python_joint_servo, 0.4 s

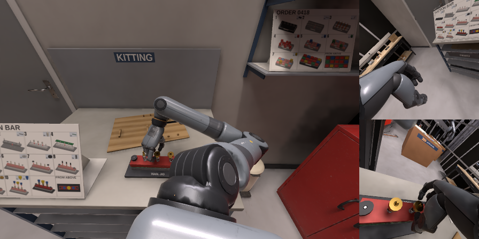R joints -45 48 51 134 108 -96 -66, 251 -423 947, 0 0 -100, 32 95 0, 19, tips 17 22 108, 26 70 109, 6 44 74, -13 40 66. L joints 76 126 -60 142 105 -51 25, 450 300 1128, 0 0 -100, -96 29 0, 32, tips 17 -22 124, 26 -71 124, 6 -71 124, -13 -40 67. Torso joints 644. Base. Head -77 36. Camera 69 -85 1414, 18 -78 -59, -98 -22 0
right.servo_j([-0.783, 0.832, 0.898, 2.332, 1.892, -1.681, -1.149])
right.gripper.move(0.019)
right.move_thumb(0.017, 0.022, 0.108)
right.move_index(0.026, 0.070, 0.109)
right.move_middle(0.006, 0.044, 0.074)
right.move_ring(-0.013, 0.040, 0.066)
left.servo_j([1.320, 2.197, -1.050, 2.483, 1.836, -0.896, 0.429])
left.gripper.move(0.032)
left.move_thumb(0.017, -0.022, 0.124)
left.move_index(0.026, -0.071, 0.124)
left.move_middle(0.006, -0.071, 0.124)
left.move_ring(-0.013, -0.040, 0.067)
torso.move(0.644)
base.move(0.000, 0.000, 0.000)
head.move(-1.349, 0.636)

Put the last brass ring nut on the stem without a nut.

right.servo_j([-0.778, 0.839, 0.987, 2.347, 1.949, -1.709, -1.071])
right.gripper.move(0.023)
right.move_thumb(0.017, 0.019, 0.107)
right.move_index(0.026, 0.073, 0.109)
right.move_middle(0.006, 0.044, 0.075)
right.move_ring(-0.013, 0.041, 0.066)
left.servo_j([1.321, 2.198, -1.050, 2.484, 1.837, -0.896, 0.429])
left.move_ring(-0.013, -0.040, 0.066)
